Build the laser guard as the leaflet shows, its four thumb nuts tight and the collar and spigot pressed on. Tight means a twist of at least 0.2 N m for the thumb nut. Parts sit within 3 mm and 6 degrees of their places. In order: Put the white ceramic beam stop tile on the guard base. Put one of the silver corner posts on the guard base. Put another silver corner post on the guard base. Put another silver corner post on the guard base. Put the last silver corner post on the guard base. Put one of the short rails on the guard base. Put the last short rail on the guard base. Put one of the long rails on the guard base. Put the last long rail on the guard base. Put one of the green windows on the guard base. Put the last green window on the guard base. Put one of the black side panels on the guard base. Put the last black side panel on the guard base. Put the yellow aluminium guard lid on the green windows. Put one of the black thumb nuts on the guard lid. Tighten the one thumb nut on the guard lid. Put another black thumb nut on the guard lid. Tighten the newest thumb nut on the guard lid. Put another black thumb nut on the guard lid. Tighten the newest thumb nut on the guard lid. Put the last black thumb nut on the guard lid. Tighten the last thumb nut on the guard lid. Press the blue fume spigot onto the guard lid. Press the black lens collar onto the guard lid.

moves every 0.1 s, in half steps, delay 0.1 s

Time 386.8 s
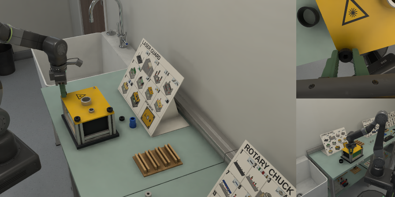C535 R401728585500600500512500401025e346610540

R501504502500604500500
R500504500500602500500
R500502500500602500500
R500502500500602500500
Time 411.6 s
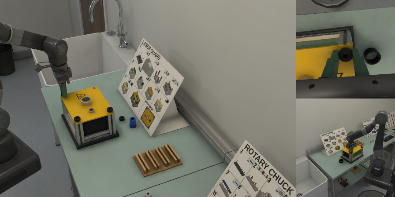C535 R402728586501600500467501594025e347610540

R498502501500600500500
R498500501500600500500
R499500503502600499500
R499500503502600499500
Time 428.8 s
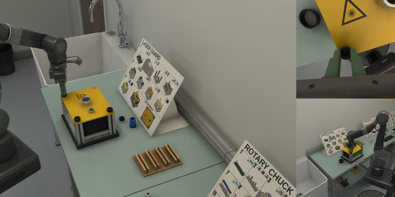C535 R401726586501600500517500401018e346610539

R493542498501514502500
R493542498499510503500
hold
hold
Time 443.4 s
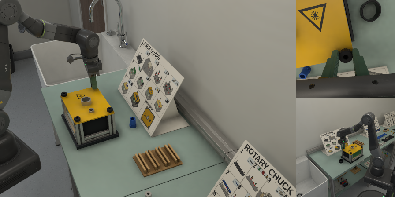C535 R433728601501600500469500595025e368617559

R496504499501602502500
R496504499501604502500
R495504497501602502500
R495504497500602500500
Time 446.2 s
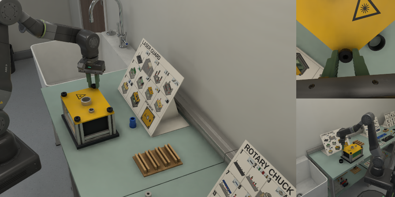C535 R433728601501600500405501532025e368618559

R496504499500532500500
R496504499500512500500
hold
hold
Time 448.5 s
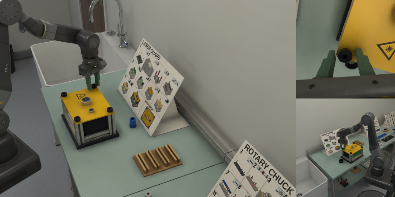C535 R432728601500600500443500418038e368618559

R498498501500400500500
R499498498500400500500
R499498498500398500500
R499498498499398498500
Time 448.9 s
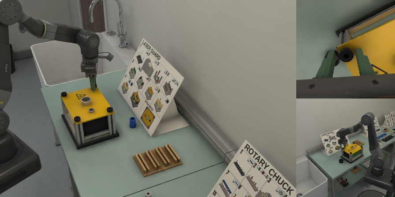C535 R432728601500600500515500401038e368618559

R499498498499398498500
R497498499500398500500
R497500499500398500500
R497500499500398500500
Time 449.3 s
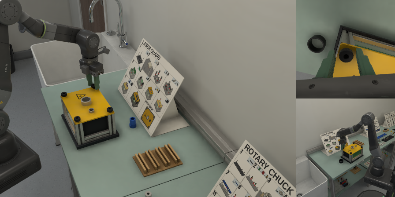C535 R433728601500600500574500432038e368618559

R499498498500398500500
R499498498500398500500
R499498498500398500500
R499498498500400500500
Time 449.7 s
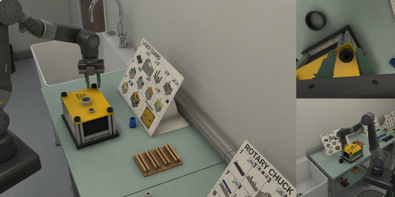C535 R433728601500600500600500502038e368618559

R499498498500400500500
R499498498500398500500
R497498499499398498500
R497498499499398498500
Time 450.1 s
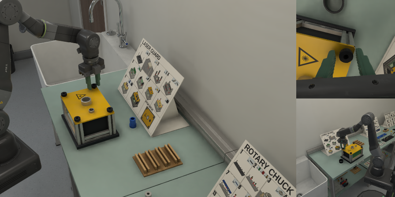C535 R433728601500600500564501577038e368618559

R498498501500398500500
R499498498501398502500
R499498498500402500500
R499498498502420499500
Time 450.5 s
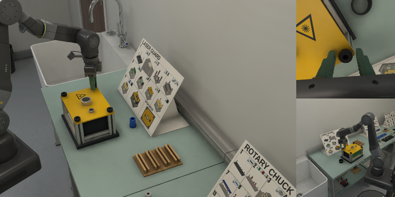C535 R433728601500600499492501600038e368618559

R497500499502442499500
R497500499500470500500
R497498499500490500500
hold
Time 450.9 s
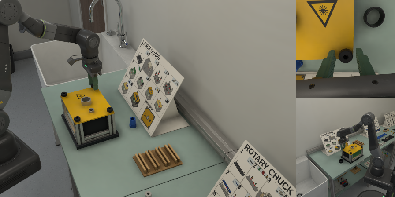C535 R433728601500600500451500587038e368617559

hold
R499500498500500500462
hold
hold
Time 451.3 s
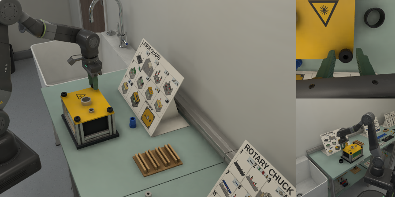C535 R433728601500600500449500586038e368617559

hold
hold
hold
hold
hold
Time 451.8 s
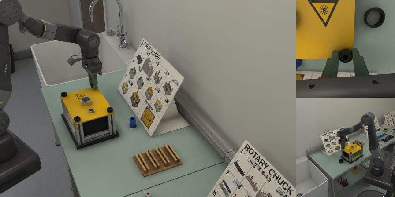C535 R433728601500600500449500586025e368617559

R497498499500526500500
R497498499500554500500
R497498499500578500500
R497498499500594500500
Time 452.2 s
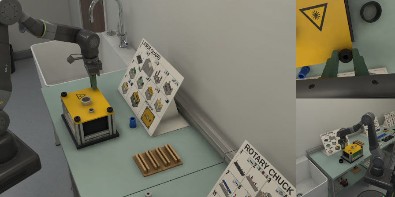C535 R433728601500600500474500596025e368617559

R497498499500600500500
R497498499500602500500
R497498499500602500500
R497498497500602500500
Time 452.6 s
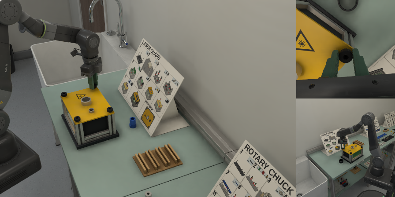C535 R433728601500600500538500592025e368617559

R497498497500602500500
R497498497500602500500
R497498497500602500500
R496498495500602500500
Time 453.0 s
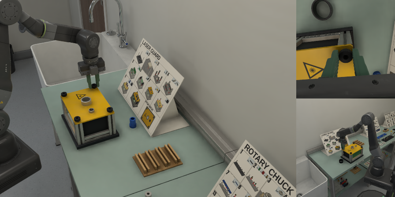C535 R433728601500600500592500540025e368617559

R496498495500602500500
R496498495500602500500
R495498497501602502500
R495498497501602502500
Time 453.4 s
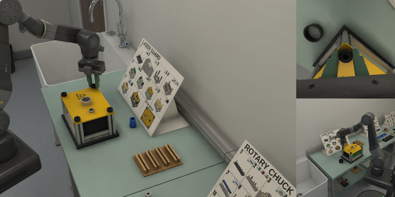C535 R433728601500600500590500457025e368617559

R495498497501602502500
R495498497501602502500
R495498497501602502500
R495498497501602502500
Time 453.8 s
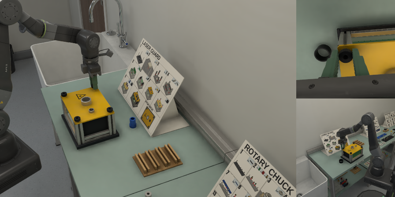C535 R433728601500600500535500406025e368617559

R494498500501602502500
R494498500501602502500
R494498500500602500500
R494498500500602500500
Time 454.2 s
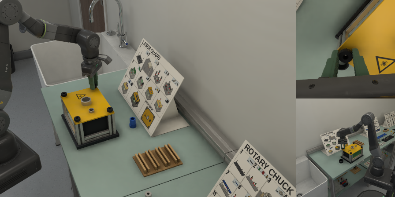C535 R433728601500600500469500405025e368618559

R494498500501602502500
R494500500503602501500
R494500502502602499500
R494498502500602500500
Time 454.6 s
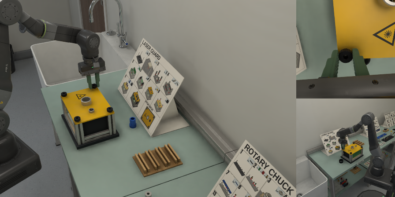C535 R433728601500600500408500461025e368618559

R494498502500602500500
R496500499502598499500
R496498499502580499500
R496498499500558500500
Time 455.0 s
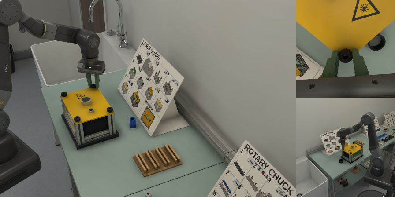C535 R433728601501600500406500533025e368618559

R496498499500532500500
hold
hold
R496498499500500500514
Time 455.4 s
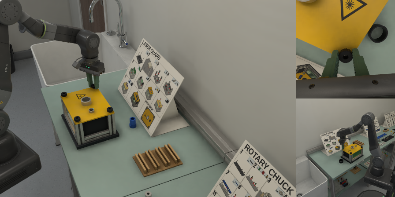C535 R433728601501600500414501552025e368617559

hold
hold
hold
hold
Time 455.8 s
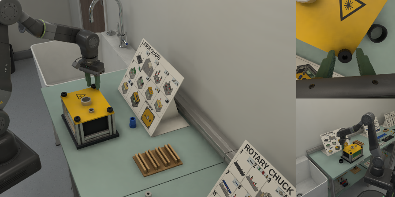C535 R432728601501600500415501552039e368617559

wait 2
R500498500500474500500
R500500500500446500500
R499498498500422500500
R497496499500406500500
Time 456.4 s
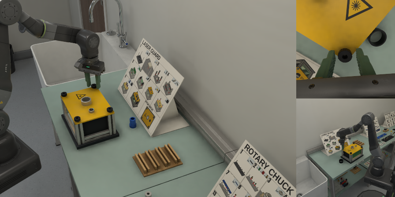C535 R432728601500600500406500534039e368618559

R498496501500400500500
R500500500500398500500
R499500498500398500500
R497500499500398500500
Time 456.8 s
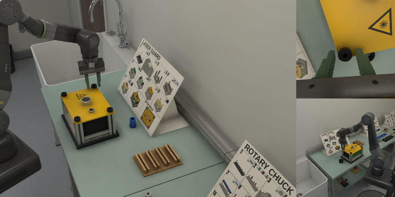C535 R432728601500600500404500472039e368618559

R497498499500398500500
R499500498500398500500
R499500498500398500500
R497500499500398500500
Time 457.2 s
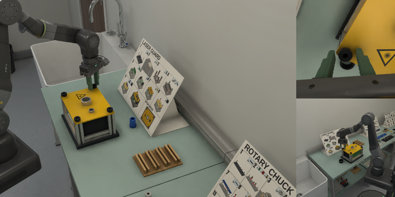C535 R432728601500600500451500413039e368617559

R497498499500398500500
R497498499500398500500
R499498498500398500500
R499500498500398500500
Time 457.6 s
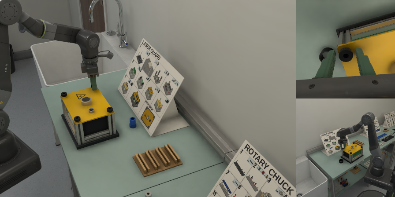C535 R432728601500600500534500406039e368617559

R497500499500398500500
R497498499499398498500
R498498501499398498500
R498498501500398500500
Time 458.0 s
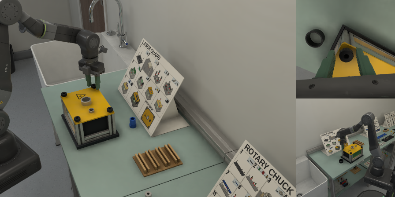C535 R433728601500600500590500456039e368617559

R500500500500398500500
R499500498500398500500
R497500499500398500500
R497498499500398500500
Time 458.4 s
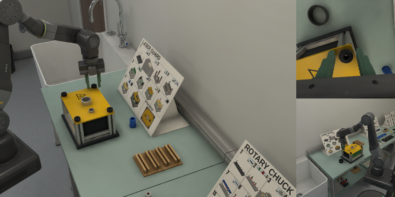C535 R433728601500600500595500531039e368618559

R499498498499398498500
R499498498499398498500
R497498497500398500500
R497498497500398500500
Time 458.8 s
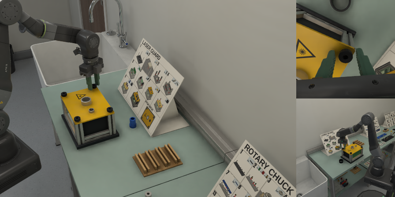C535 R433728601500600500547500588039e368618559

R497498497500398500500
R497498499500402500500
R498500501500420500500
R500500500500442500500
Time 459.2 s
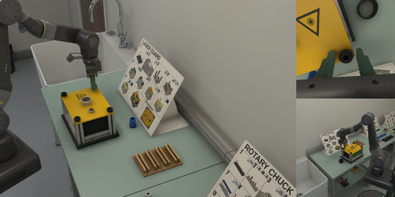C535 R432728601500600500474500597039e368617559

R499498498500468500500
hold
R497498499
hold
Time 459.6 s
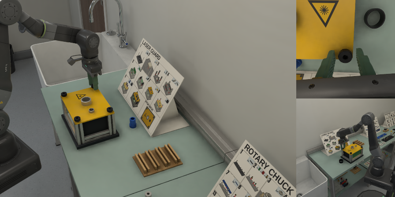C535 R432728601500600500448500586039e368617559

R497500499500500500461
hold
hold
hold
R498498501
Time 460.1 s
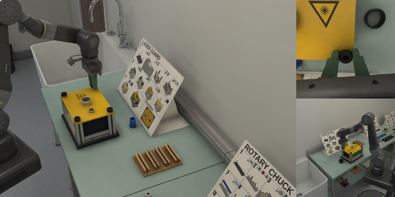C535 R432728601500600499448501586025e368617559

hold
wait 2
R498498501502526499500
R498498501502554499500
R498498501500578500500
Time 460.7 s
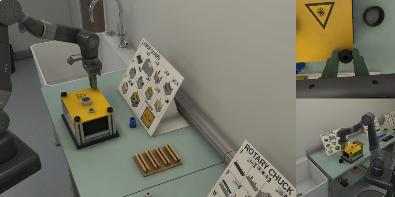C535 R432728601500600500455500589025e368617559

R498498501500594500500
R499498498502600499500
R499498498500602500500
R499500498500602500500
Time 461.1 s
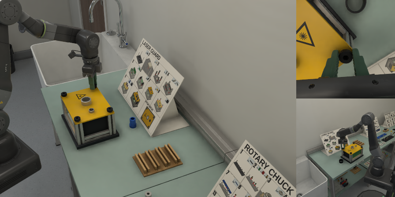C535 R432728601500600500528500596025e368617559

R499500498500602500500
R499500496500602500500
R499500496500602500500
R499500496500602500500
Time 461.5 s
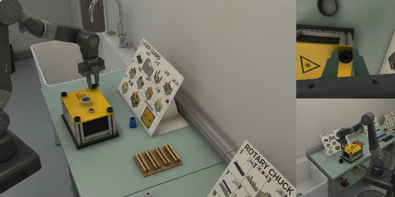C535 R433728601500600500582500558025e368618559

R497498497500602500500
R496498495500602500500
R494498496500602500500
R494498496498602501500
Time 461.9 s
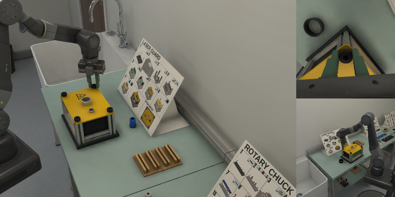C535 R433728601500600500599500485025e368618559

R494498496499602503500
R494498496501602502500
R494498496501602502500
R492498496501602502500
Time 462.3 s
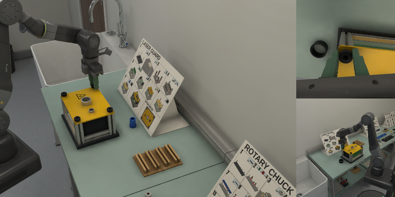C535 R433728601501600500553500415025e368618559

R492498496501602502500
R492498496501602502500
R491498499501602502500
R491498499501602502500
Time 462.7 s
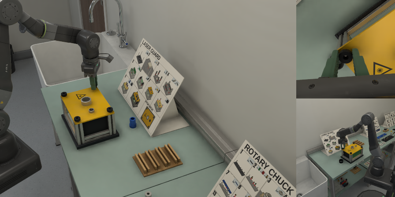C535 R433728601501600500479500402025e368617559

R492498501501602502500
R494498500501602502500
R494498502503602501500
R494498502503602501500
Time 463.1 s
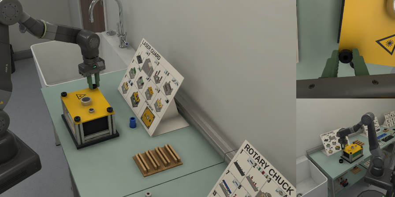C535 R433728600501600500417500444025e368618559

R495500504503602501500
R497500503500602500500
R497500503500598500500
R497500503502580499500
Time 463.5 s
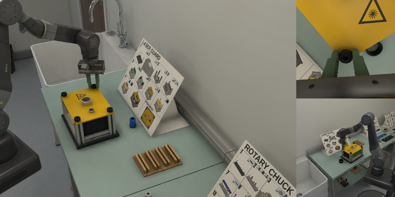C535 R433728600500600499401500517025e368618559

R497500503502558499500
R499500503502532499500
hold
hold
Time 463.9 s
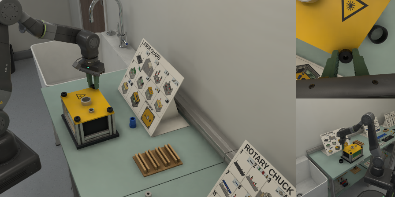C535 R432728601500600500414500551025e368618559

R499500503500500500514
hold
R499500503502498499500
hold
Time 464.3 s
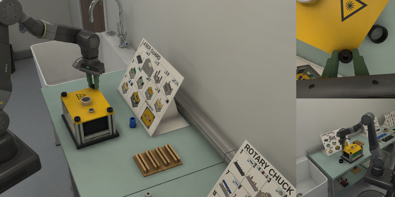C535 R432728601500600500414500551030e368618560

hold
hold
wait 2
R499498498500474500500
R499498498500446500500
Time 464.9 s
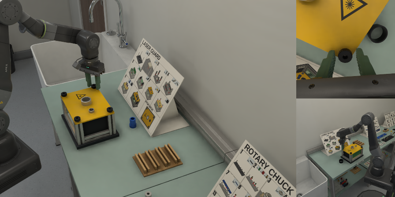C535 R433729601500600500413500549039e368618559

R499498498500424500500
R497500499500408500500
R497500499500400500500
R497498499500398500500
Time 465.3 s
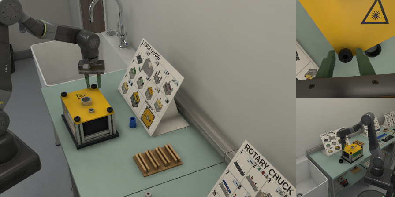C535 R432729601500600500400500490039e368618559

R497498499500398500500
R497498499500398500500
R498498501500398500500
R500498500500398500500
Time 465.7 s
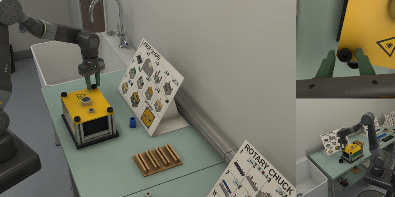C535 R432728601500600500435500424039e368618559

R500500500500398500500
R497500499500398500500
R497498497500398500500
R497498497500398500500
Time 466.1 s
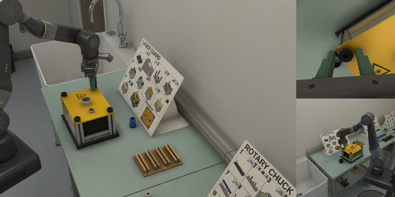C535 R432728601500600500506500400039e368618560

R499500498500398500500
R497500499500398500500
R497498499500400500500
R497498499500400500500
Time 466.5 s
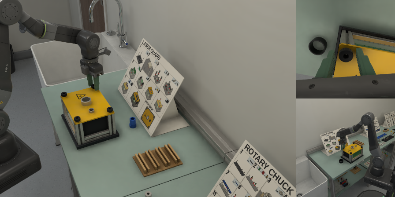C535 R432729601499600500574500432039e368618559

R499498498500398500500
R499498498500398500500
R499498498500398500500
R499498498502398499500
